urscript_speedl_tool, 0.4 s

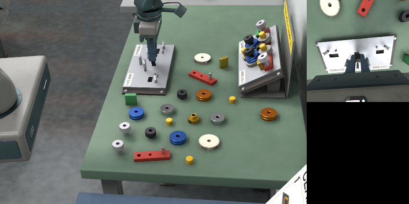R -51 738 1211, -1 100 0, -14 0 -99, 13. Base. Camera 790, -4 60 80, 100 7 0

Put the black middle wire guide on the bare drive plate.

speedl(in_tool([0.000, -0.007, 0.014, 0.00, 0.00, 0.00]), a=5)
rq_move(239)
set_base([0.000, 0.000, 0.000])
